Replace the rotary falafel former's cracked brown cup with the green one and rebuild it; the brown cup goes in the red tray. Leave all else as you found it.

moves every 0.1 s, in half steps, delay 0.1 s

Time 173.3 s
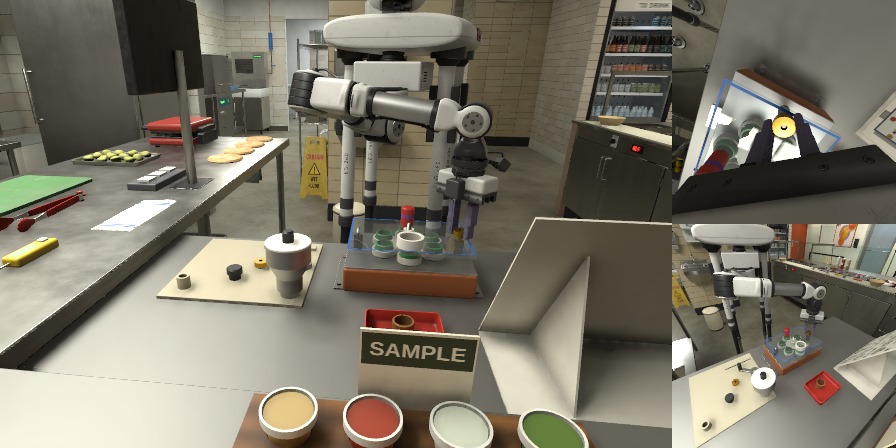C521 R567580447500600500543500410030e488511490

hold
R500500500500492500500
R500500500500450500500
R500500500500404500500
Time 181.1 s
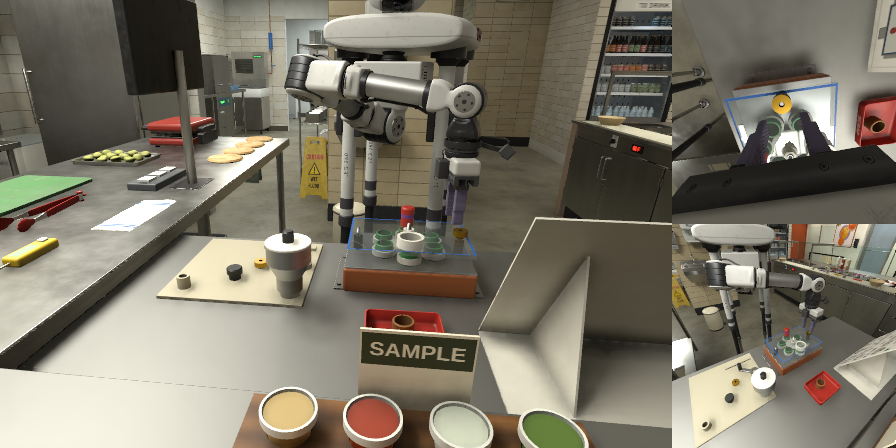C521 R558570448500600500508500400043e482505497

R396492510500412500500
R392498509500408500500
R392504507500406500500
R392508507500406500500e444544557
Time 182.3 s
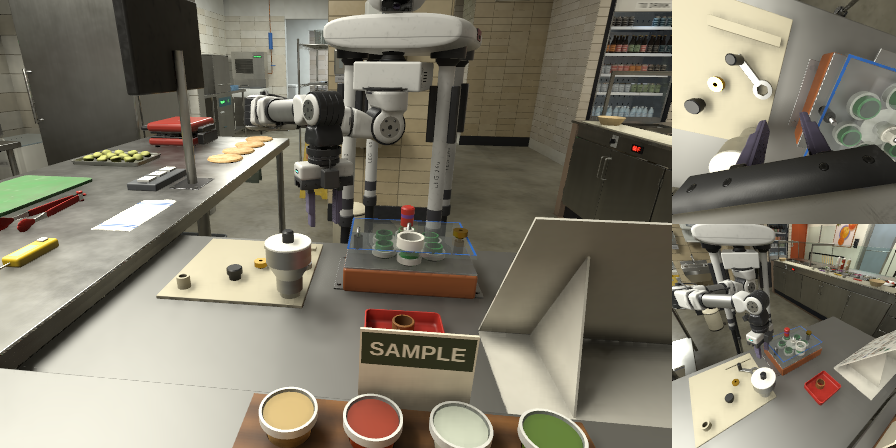C521 R490578453500600500585500552043e452529534

R401534512500406500500
R400540510498406500500
R408548509500414500500
R418556508500424500500
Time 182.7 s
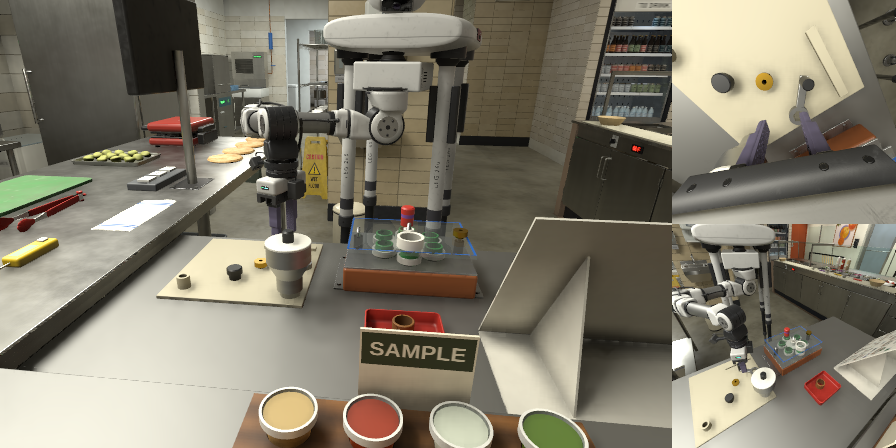C521 R469586455501600500535500594043e449536543

R442556505500448502500
R464548502500474502500
R486532500
R498518500
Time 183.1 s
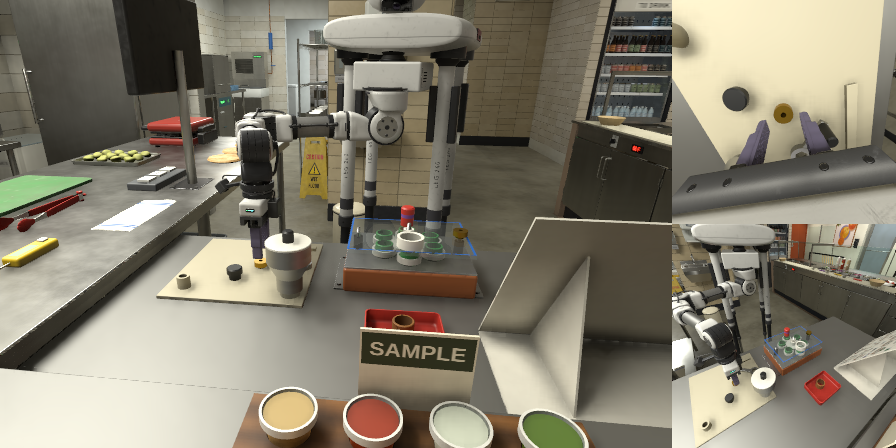C521 R461596455500600501511499599043e448541545

R502508500498500500500
R500504500
hold
hold
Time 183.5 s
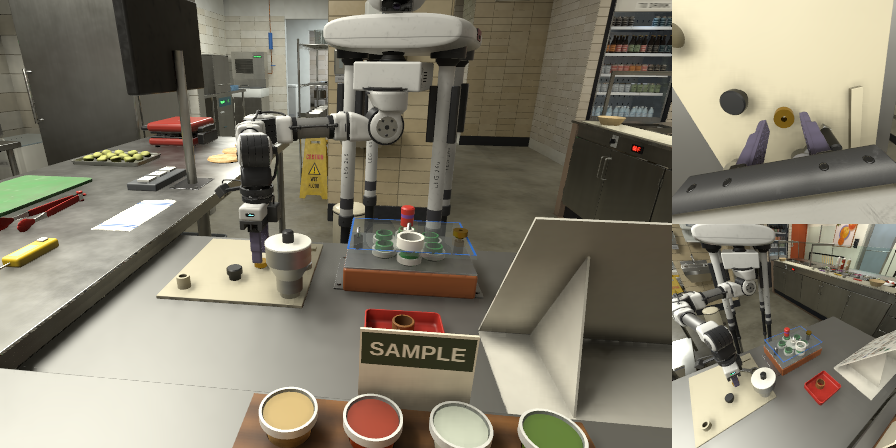C521 R461597455500600500511500599043e448541545

hold
R500512500
R500522500
R500526500
R498520500
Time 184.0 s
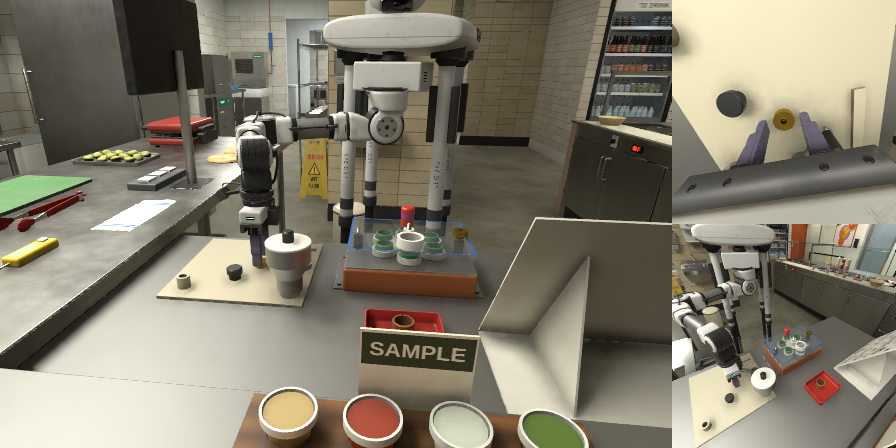C521 R461600455500600500511500599043e448543545

hold
hold
R500500498500500500475
hold
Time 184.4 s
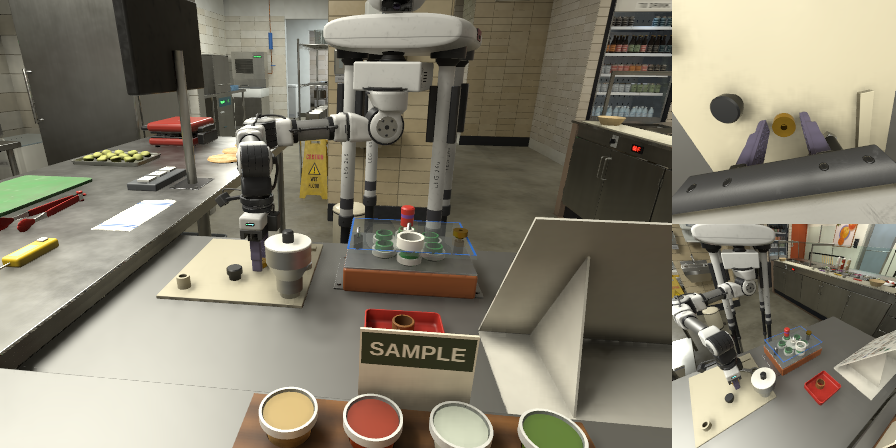C521 R460602455500600500511500599043e449544545

hold
hold
hold
hold
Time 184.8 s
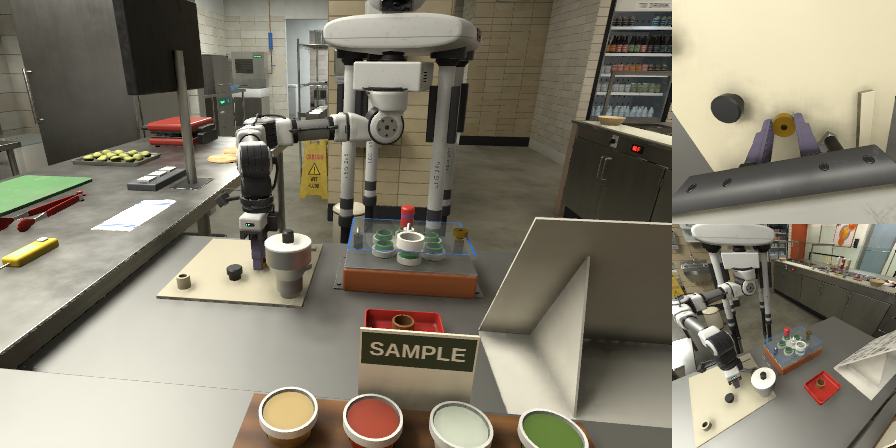C521 R460602455500600500511500599028e449544545

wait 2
R500490500
R500474502e500492498
R502452502e500486498
R506436501500496500500e500472496
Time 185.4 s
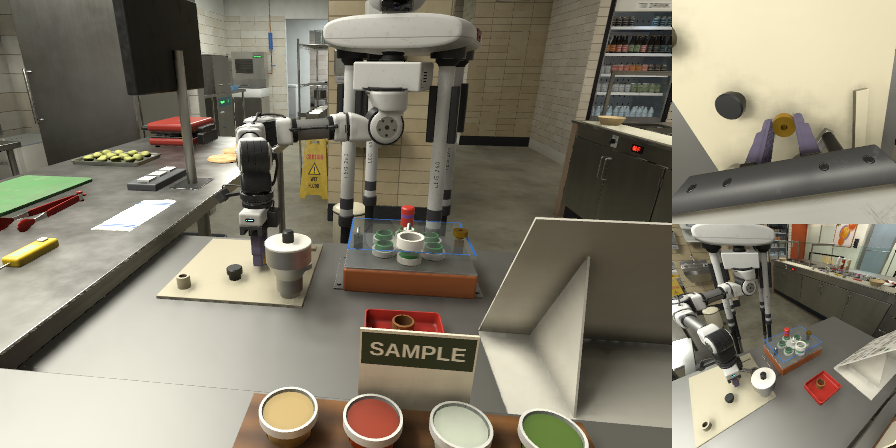C521 R461597455500600500511500599028e448542545

R526436499500476500500
R552448496500452500500
R574454493500424500500
R588460494502404500500
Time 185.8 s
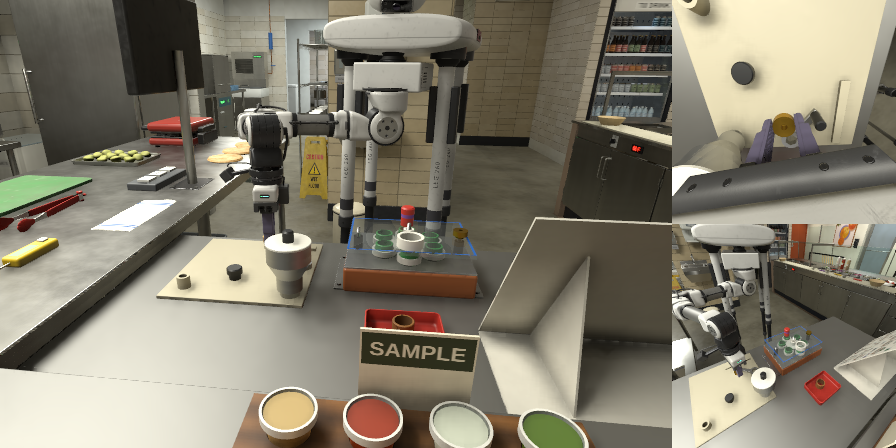C521 R470585455500600500478500598028e449536543

R596462495502396500500
R600468492500394500500
R600470492500392498500
R600470492502392498500
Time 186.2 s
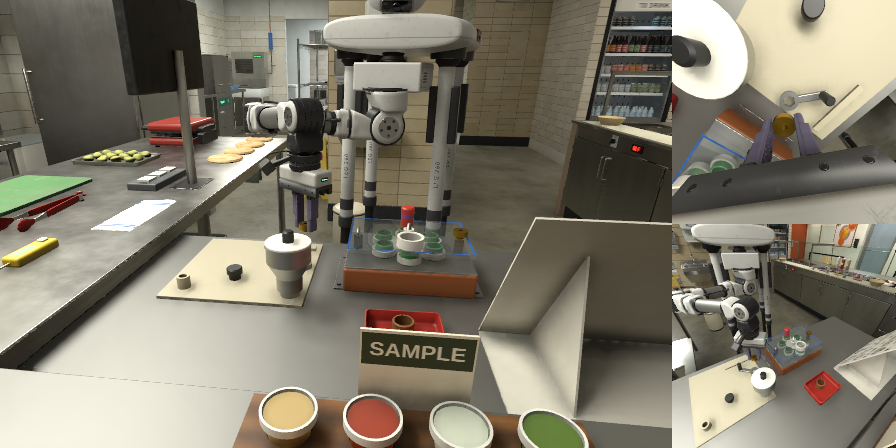C521 R491578454500600500416500553028e451532534

R596472493502396500500e520466449
R590478495500404500500e521468453
R576490495500430500500e519484457
R558502495500456498500
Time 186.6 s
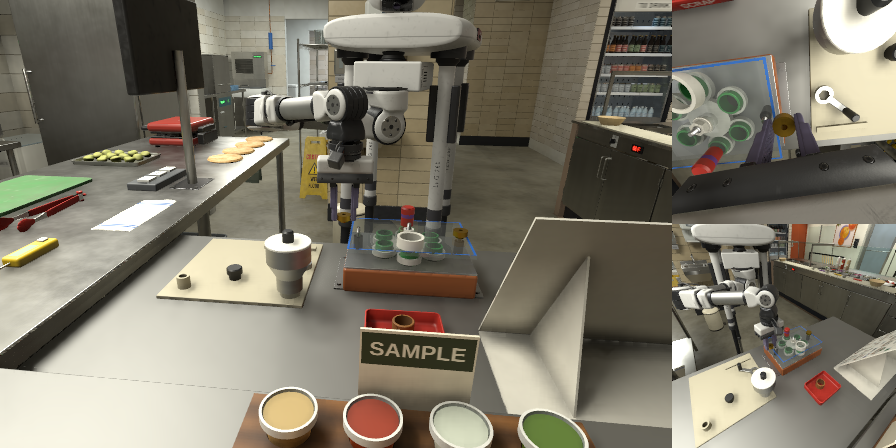C521 R510574453499600500401499489028e456527523

R532508496500480498500
R510510501
R500508502
R498506502
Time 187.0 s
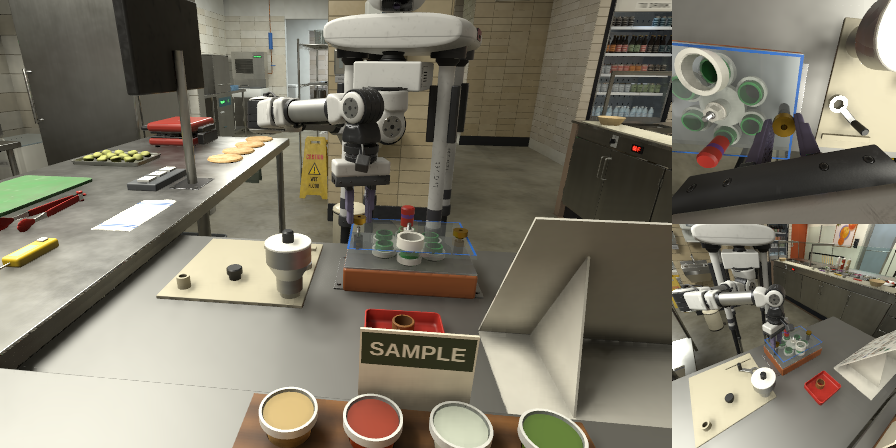C521 R514575452500600500402500480028e457529521

hold
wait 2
R500500500
R502504502
R502506504
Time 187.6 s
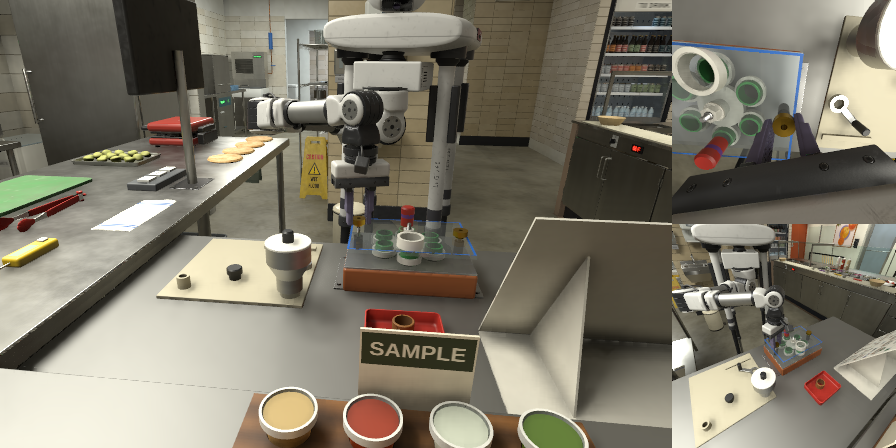C521 R514576453500600500402500481028e457529522

R500508502
R500510500
R500512500
R500510500
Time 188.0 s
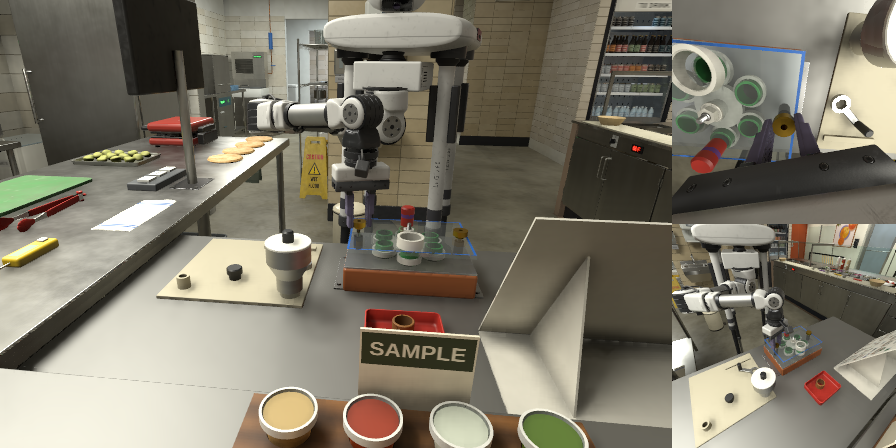C521 R514578453500600500402500481028e456530522

R500508500
hold
hold
R500502500500550500500
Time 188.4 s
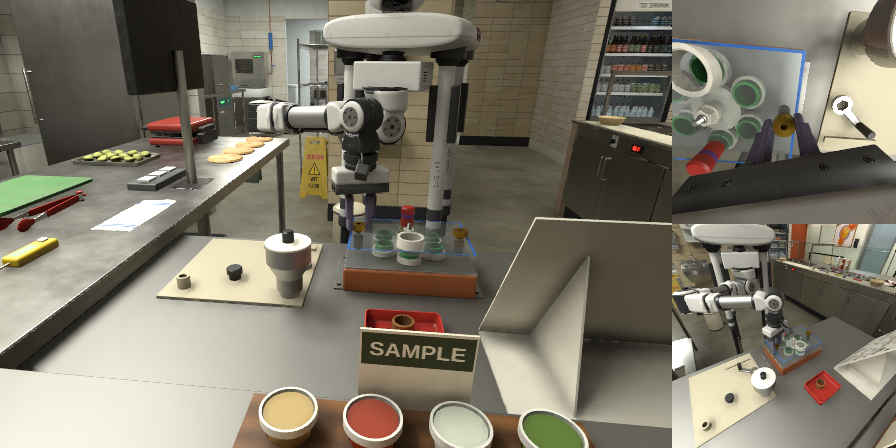C521 R514579453500600500402500481028e456530522

R500502500500600500500
R500504500500620500500
R500504500500620500500
R500504502500622500500
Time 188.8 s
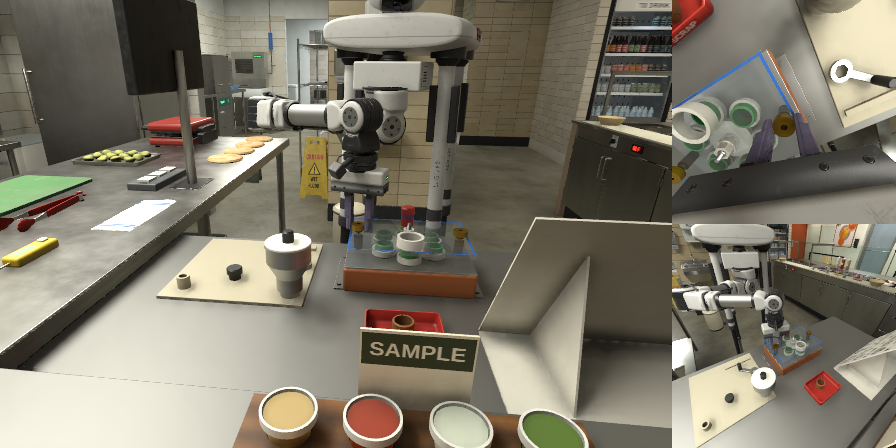C521 R514579453500600500417500556028e456527522

R500504502500622500500
R500504502500622500500
R500504500500622500500
R500504500500622500500
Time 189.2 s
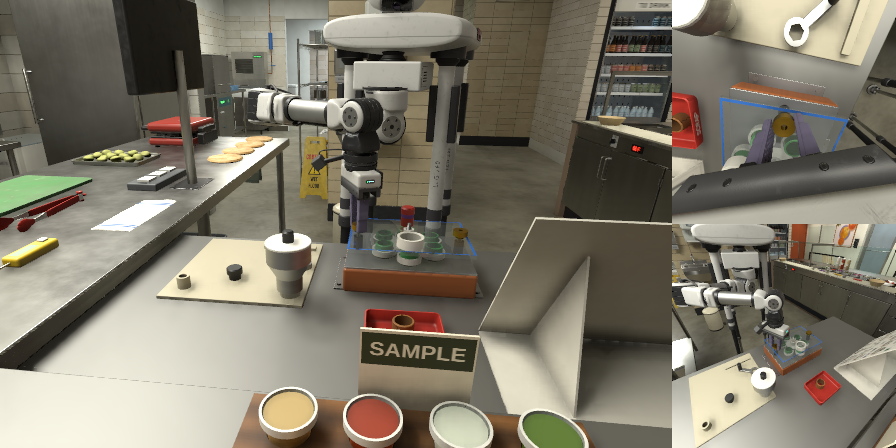C521 R514579453500600500492500600028e457522523

R500504500500622500500
R502504500500622500500
R502504500500622500500e504482502
R502504500500622500500
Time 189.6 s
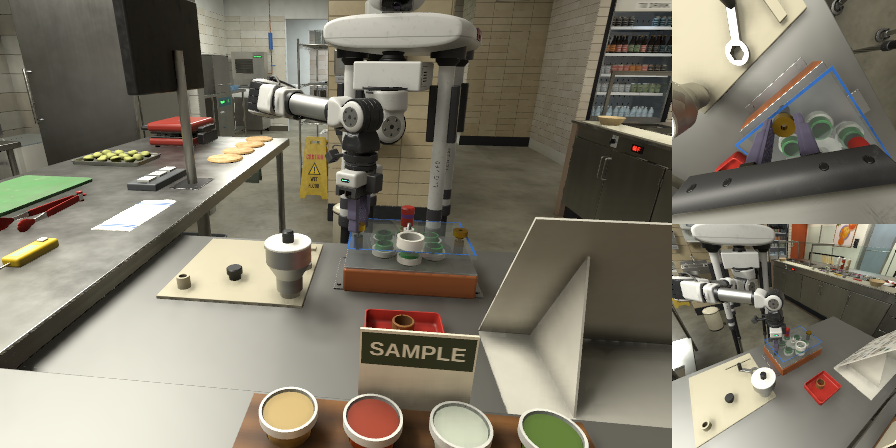C521 R514579453500600500573500568028e458517524

R502504500500622500500
R502504500500622500500
R502504500500622500500
R500504500500622500500
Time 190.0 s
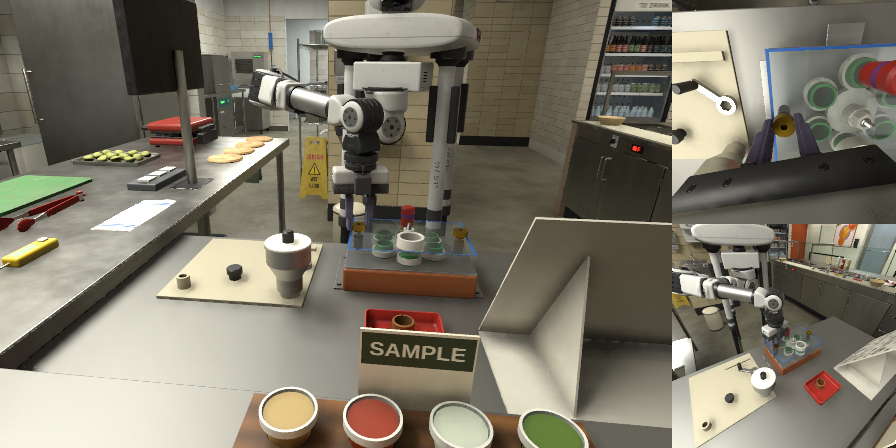C521 R514579453500600500599500485028e459511524

R500504498500622500500e500498500
R500504498500622500500e498508498
R502504498500622500500
R502504498500622500500e500504496
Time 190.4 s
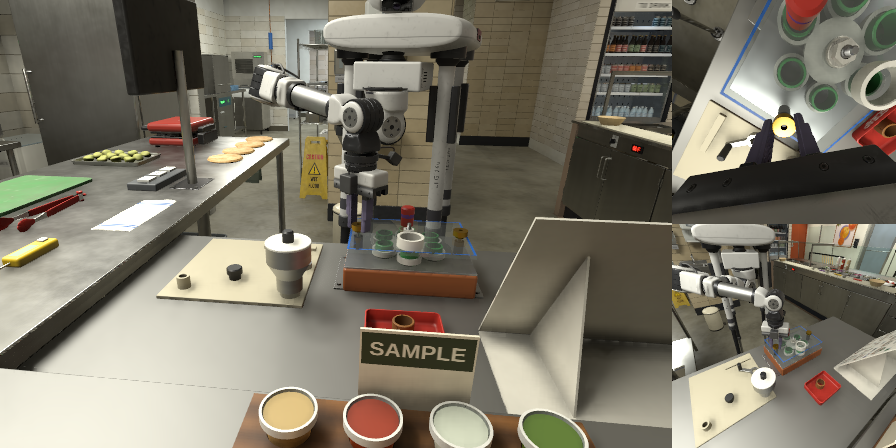C521 R514579454500600500550500414028e460509524

R502504498500614500515e498510496
R500504498500572500512
R500504500500528500500
hold
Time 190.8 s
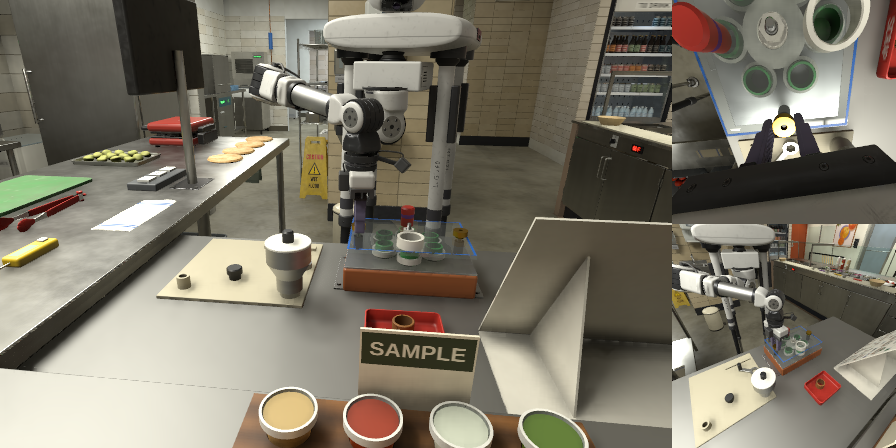C521 R514580453500600500498500400038e460510524

hold
hold
R500500500500490500500
R500500498500450500500
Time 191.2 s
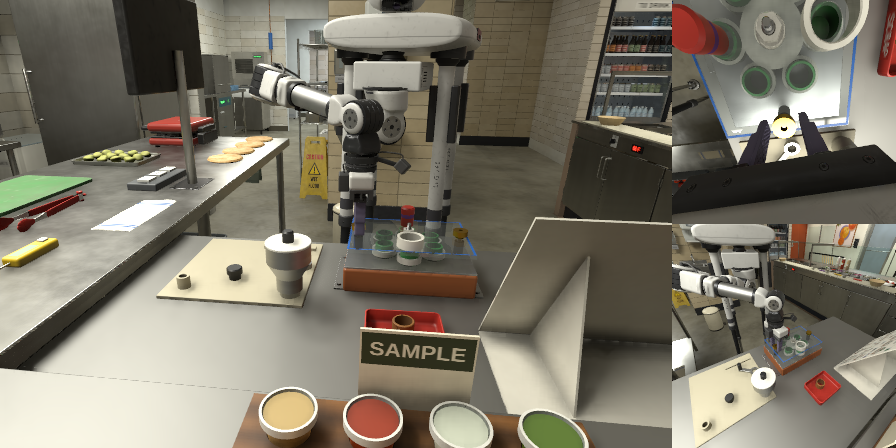C521 R514580453500600500500500400040e460510524

R500500498500406500500
R500500500500382500500
R500500500500378500500
R500500500500378500500
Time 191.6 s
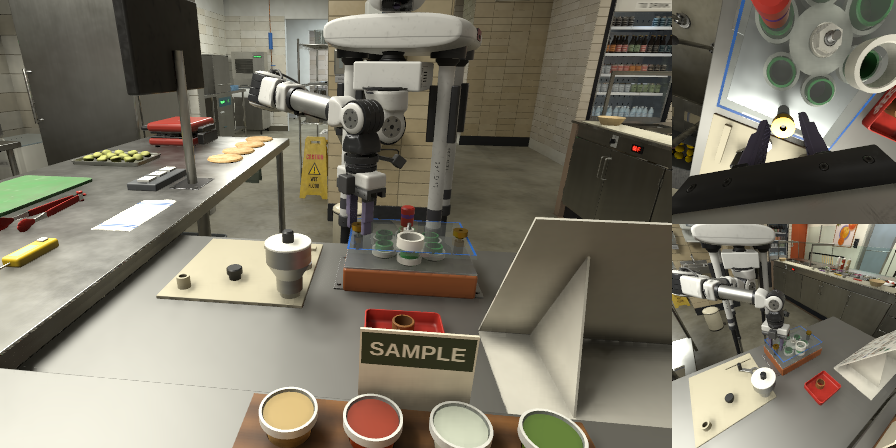C521 R514580453500600500570500429040e458515524

R500500500500378500500e494530497
R500500500500378500500
R500500500500378500500
R498500500500378500500
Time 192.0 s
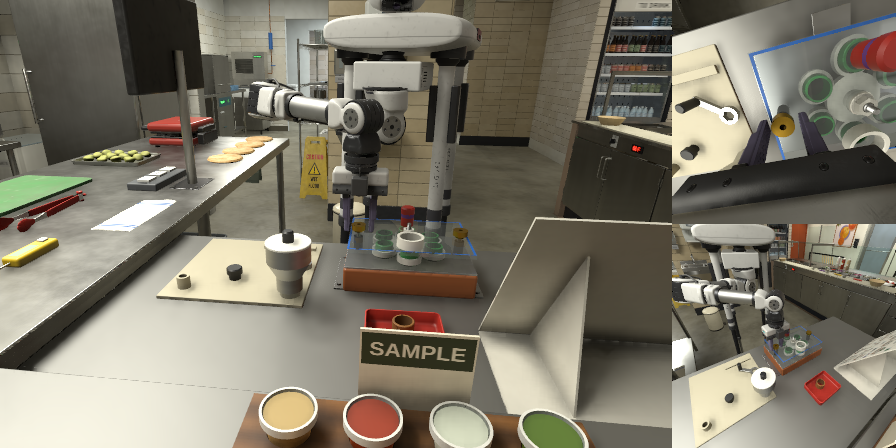C521 R514580453500600500599500510040e457521523

R500500500500378500500
R500500500500378500500
R500500500500378500500e498528496
R500500500500378500500
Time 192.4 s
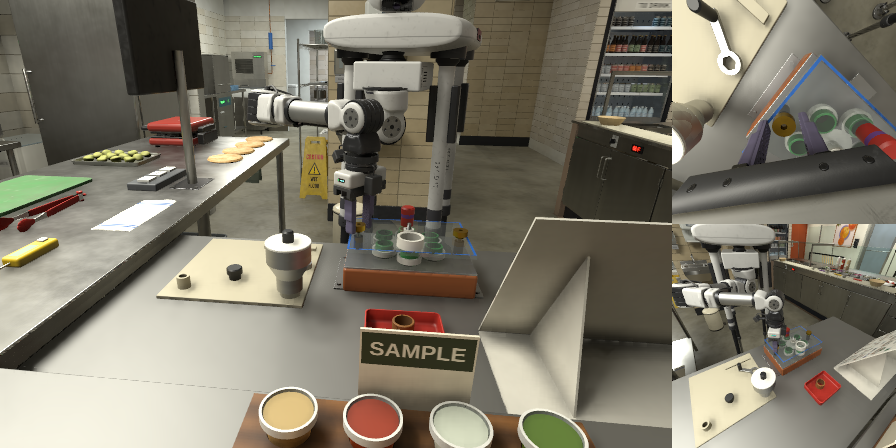C521 R514580453500600500554500584040e456526523

R500500500500378500500
R500500500500378500500
R500500500502378500500
R500500500502378500500
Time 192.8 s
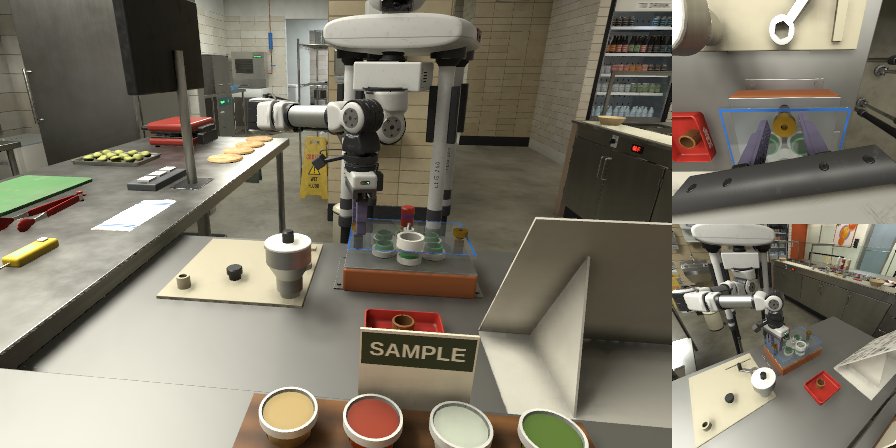C521 R514580453500600500468500595040e456530522

R500500500500378500500
R500500500500378500500
R500500500500378500500
R500500500500378500500
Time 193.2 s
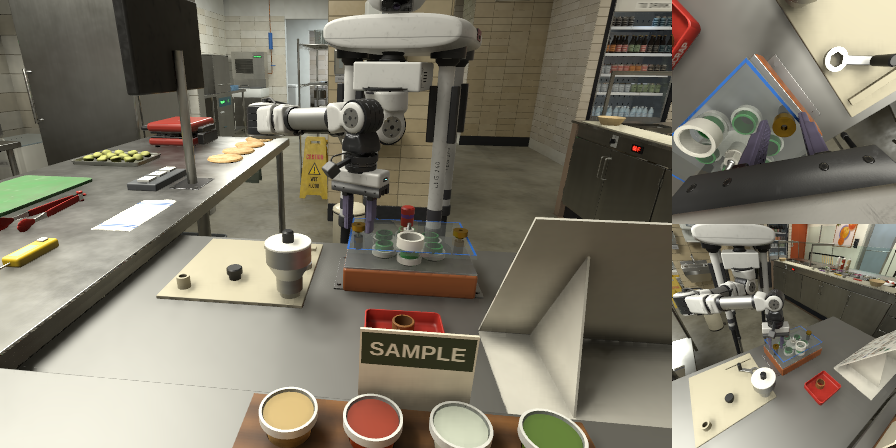C521 R514580453500600500406500534040e456532521

R500500500500388500479
R500500500500428500500
hold
R500500500500496500500
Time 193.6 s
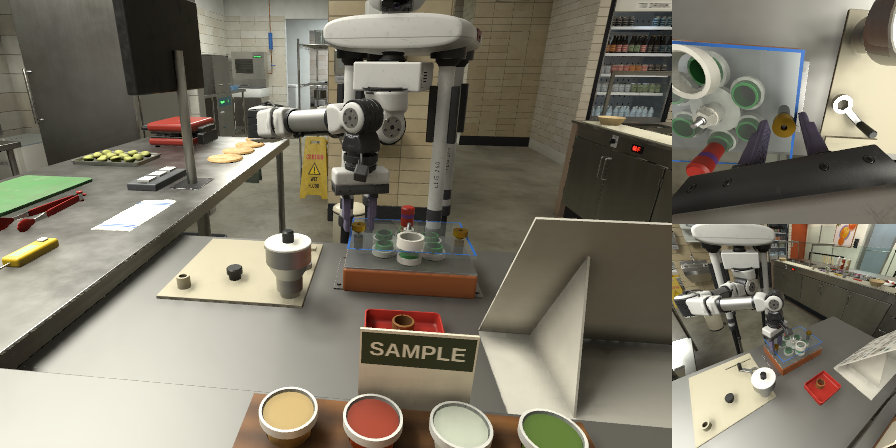C521 R514580453500600500402500481040e456534521

hold
hold
hold
hold
R500500500500550500500e498502502
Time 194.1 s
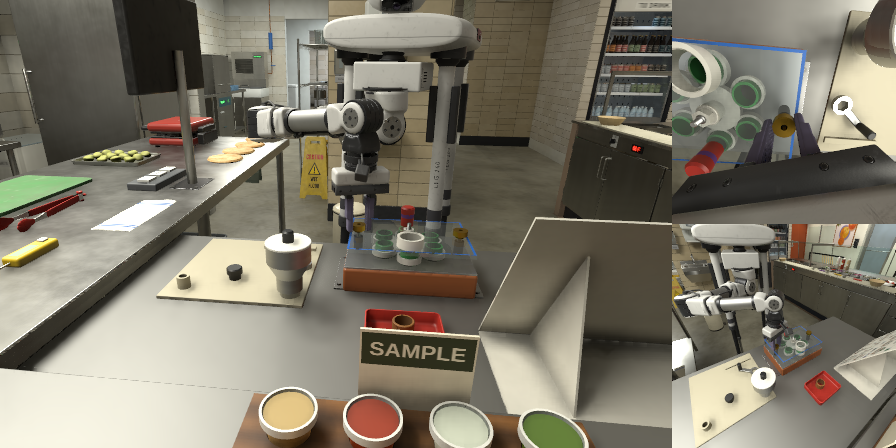C521 R514580453500600500402500480029e456534521

R500500500500600500500
R500500500500620500500
R500500500500620500500
R500500500500622500500
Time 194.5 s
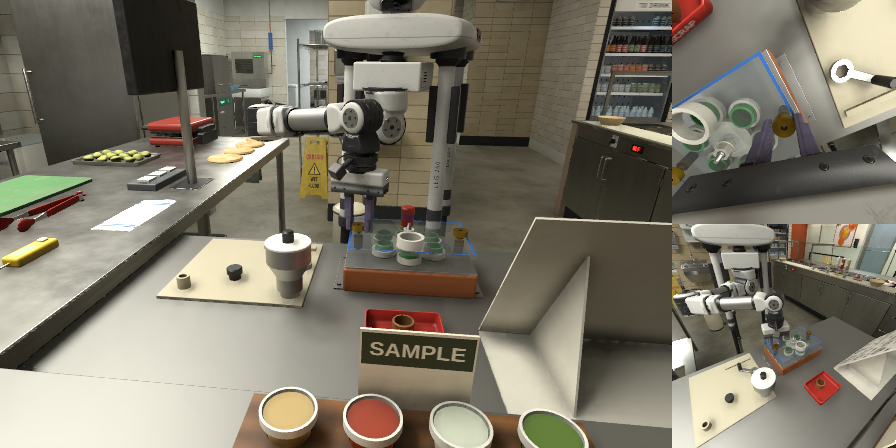C521 R514580453500600500417500556029e456532522

R500500500500622500500
R500500500500622500500e498488504
R500498500500622500500
R500498500500622500500
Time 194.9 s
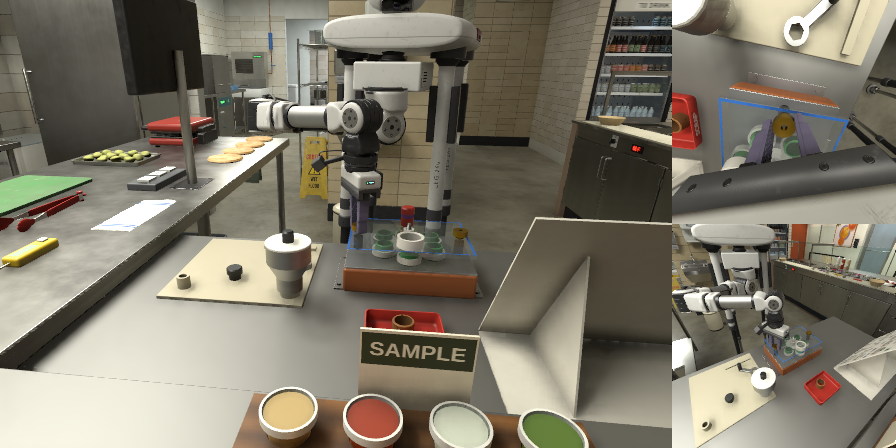C521 R514580453500600500492500600029e456529522

R500498500500622500500
R500498500500622500500
R500500500500622500500e502484502
R500500500500622500500
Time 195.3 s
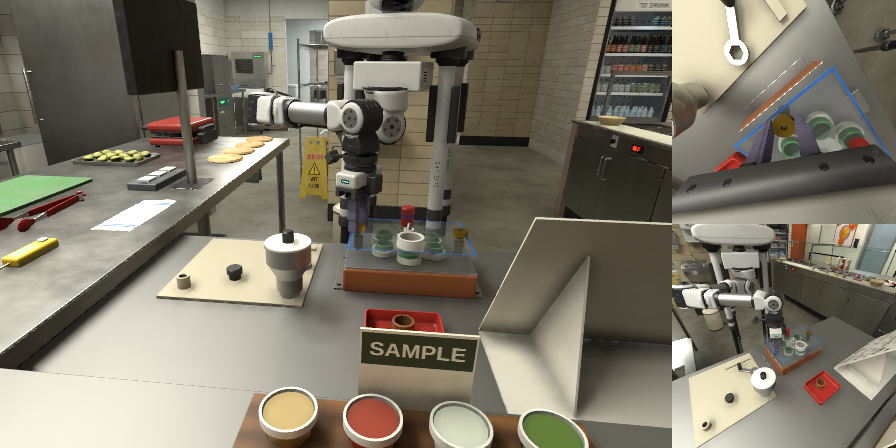C521 R514580453500600500573500568029e456525523

R500500500500622500500
R500500498500622500500
R500500498500622500500
R500500498500624500500
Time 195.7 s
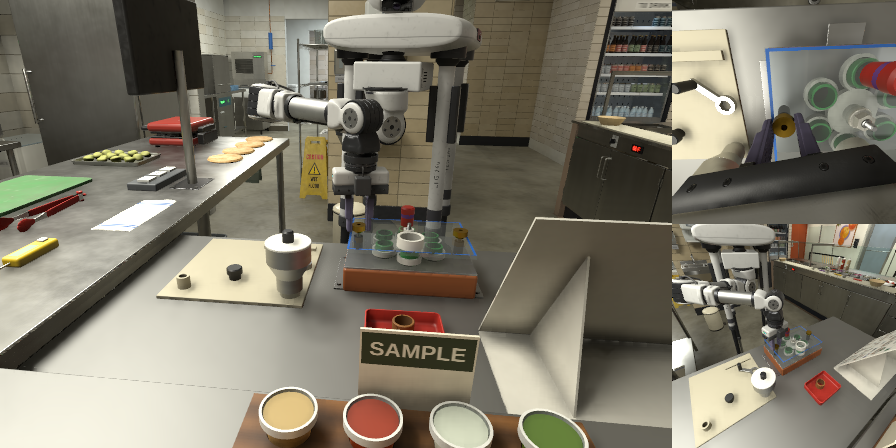C521 R514580453500600500599500486029e457519524

R500500498500624500500e504480502
R500500498500622500500
R498500498500622500500
R498500500500622500500
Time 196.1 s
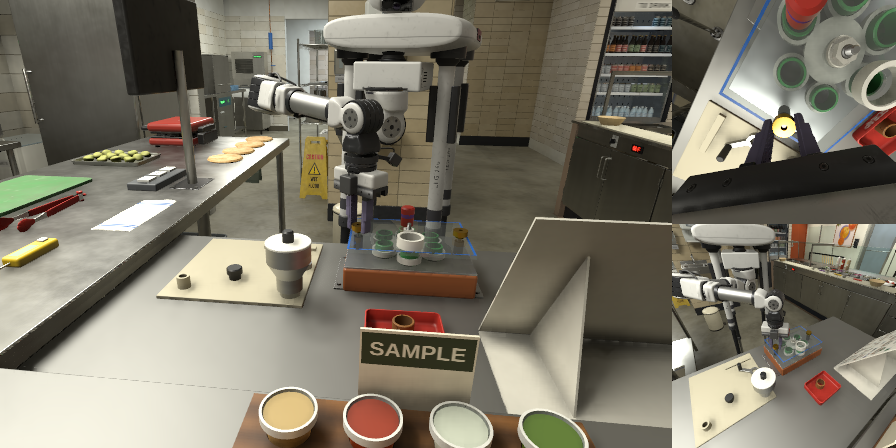C521 R514580453500600500550500414029e458514524

R498500500500614500515
R498500500500572500511
hold
R500500500500504500500
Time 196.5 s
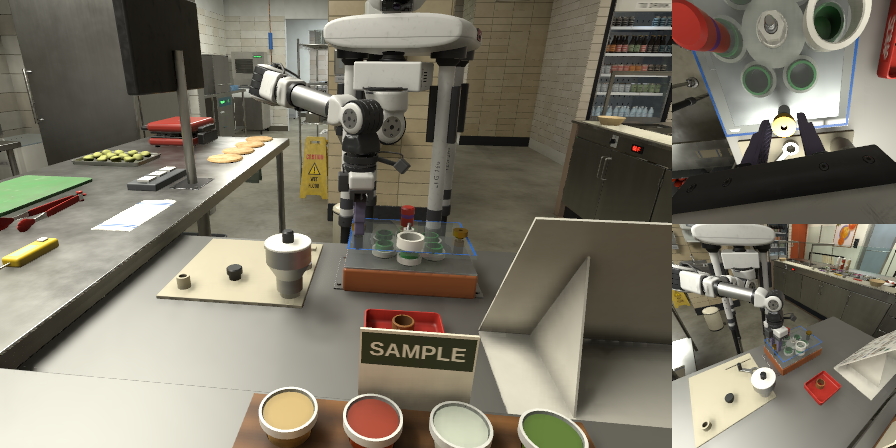C521 R514580453500600500498500400044e460510525

R500500500500492500500
R500500500500450500500
R500500500500406500500
R502500500500382500500e491538493
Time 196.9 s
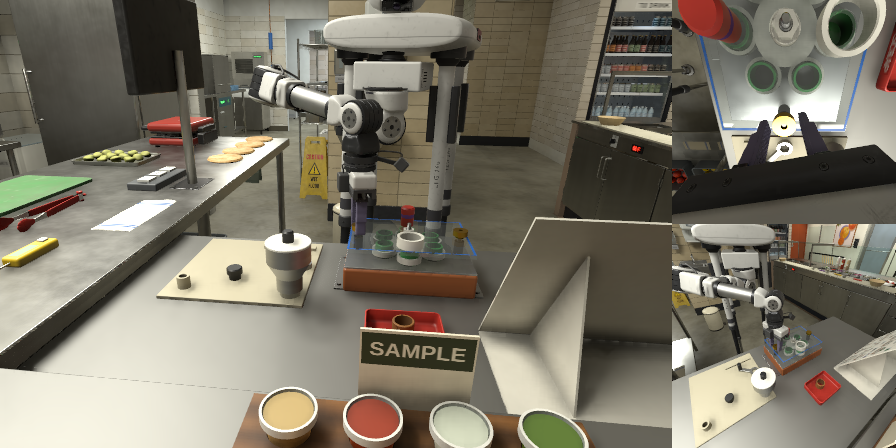C521 R514580453500600500532500405040e459512524

R500500500500378500500
R500500500500378500500
R500500498500378500500
R500500498500378500500
